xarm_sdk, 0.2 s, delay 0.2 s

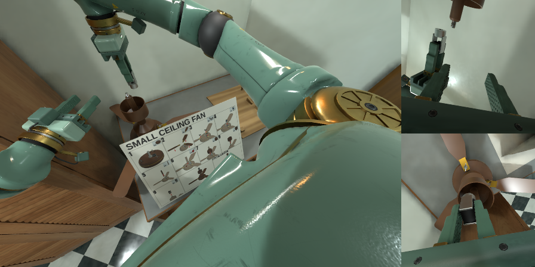R 558 -182 1148, 0 0 -100, -81 58 0, 21. L 545 -35 1142, 60 -80 -1, 80 59 -7, 56. Base. Head -46 54. Camera 107 -51 1393, 40 -42 -81, -72 -70 0
right.set_servo_cartesian([558.4, -182.4, 1148.2, 179.9, -0.3, -125.4])
right.set_gripper_position(160)
left.set_servo_cartesian([544.8, -35.4, 1141.7, -102.0, 85.9, -155.4])
left.set_gripper_position(433)
base.move(0.0, 0.0, 0.0)
head.move(-45.8, 54.4)

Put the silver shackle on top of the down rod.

right.set_servo_cartesian([569.2, -150.9, 1147.0, 180.1, -0.1, -125.4])
right.set_gripper_position(0)
left.set_servo_cartesian([546.8, -75.3, 1084.0, -160.9, 82.2, -226.4])
base.move(0.1, 0.2, 0.0)
